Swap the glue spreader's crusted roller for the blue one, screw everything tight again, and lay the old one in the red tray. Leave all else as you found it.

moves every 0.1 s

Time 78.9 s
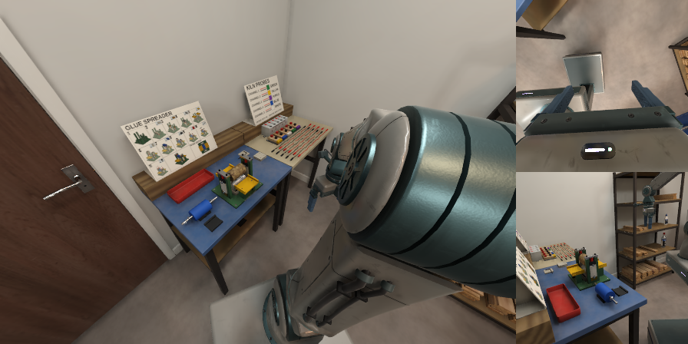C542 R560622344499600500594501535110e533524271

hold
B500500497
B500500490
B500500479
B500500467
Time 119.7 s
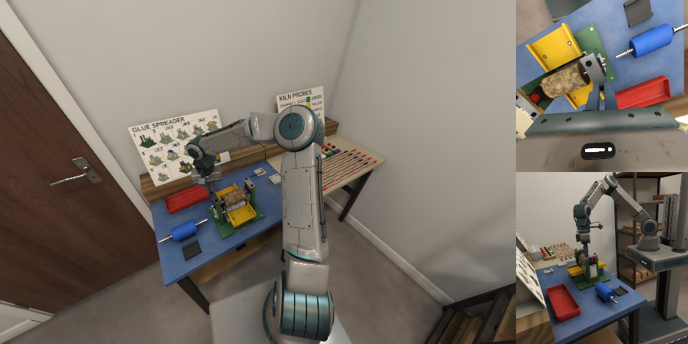C542 R452643374500600500403500477008e526550341

hold
R501500501500525500514
R501500501500550500507
R500500500500561500500
R499500500500561500500
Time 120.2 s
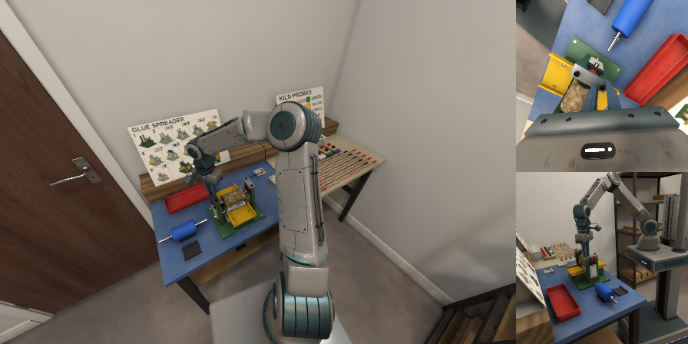C542 R452643374500600500410500545015e522546336

R500500500500561501500
R500500500500561501500e488492487
R501500500500561500500
R500500500500561500500
R500499500500560501500
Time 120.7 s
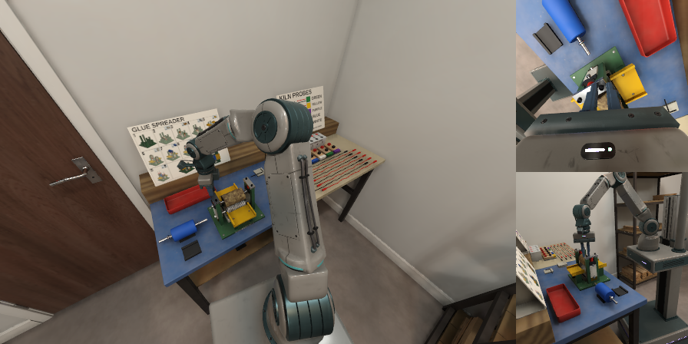C542 R452643374500600500502500600015e514541328

R500499499500560501500
R500500500500561500500
R500501500499561500500
R500500500500560501500
R501499500500560501500
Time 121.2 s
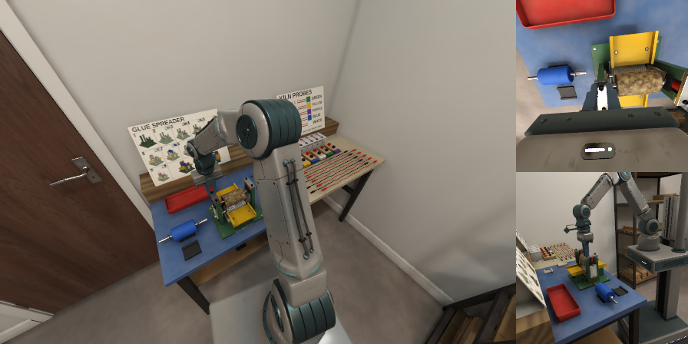C542 R452643374500600500591500542015e507539322

R500500500500561500500
R500500500500561500500e491499493
R500500500500561501500
R501500500500561501500
R500500500500560500500
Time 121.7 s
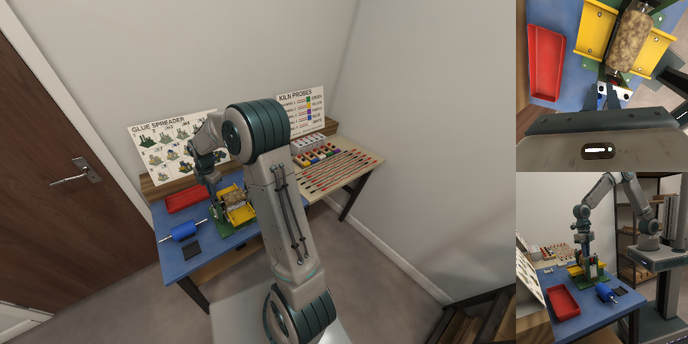C542 R452643374500600500577500436015e501538318

R499500500500560500500
R500500500500561501500
R501500500500561501500
R501500500500560500500
R500500500500552500484
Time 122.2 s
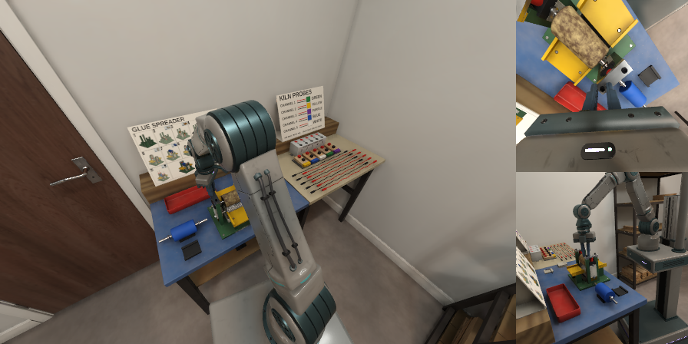C542 R452643374500600500477500403015e495537313

R500500500500511500500
R500500500500466500500
R500500500500444500500
R500500500500439499500
R500500500500439499500e513500511
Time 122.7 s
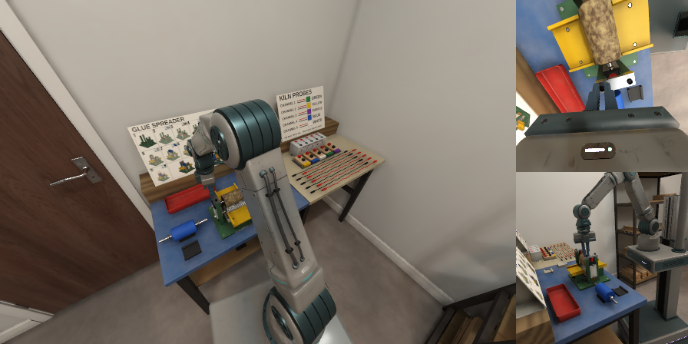C542 R452643374500600500545500411009e497537315

R500500500500439500500
R500500500500439500500
R501500499500439499500
R501500499500439499500
R501500499499439499500
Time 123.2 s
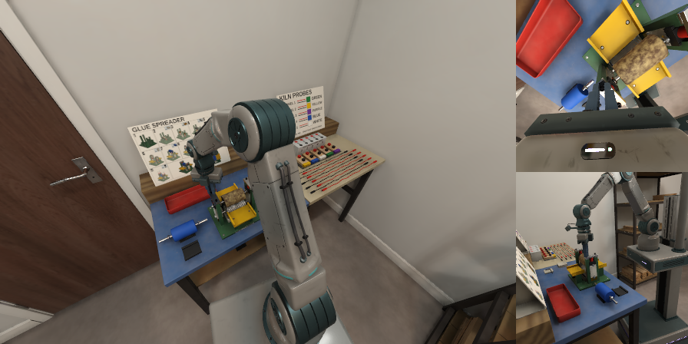C542 R452643374500600501600500502009e504538319

R501500499499440499500
R501500499500440499500
R501500499500439499500
R502500499500439499500e515505512
R502500499500439499500
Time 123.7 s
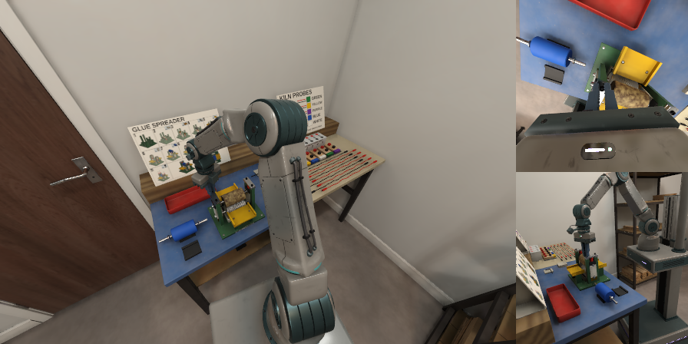C542 R452642374500600500542500591009e510539325

R502500500500440499500
R502500500500440499500
R502500500500439499500
R502500500500439499500
R502500500500440499500
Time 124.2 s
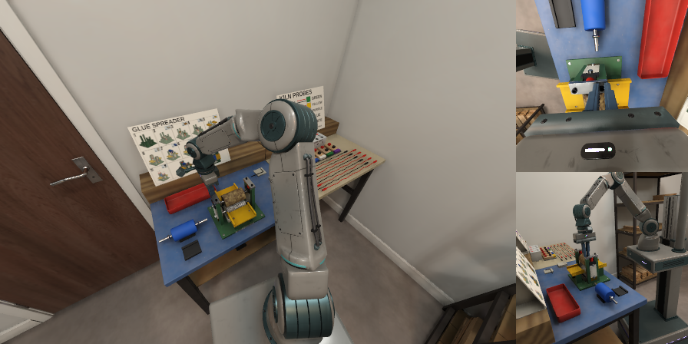C542 R452642374500600500436500577009e517542331

R502500501500440499500e516511517
R502500501500439499500
R501500501500439499500
R501500501501444500500
R501500501501465500500
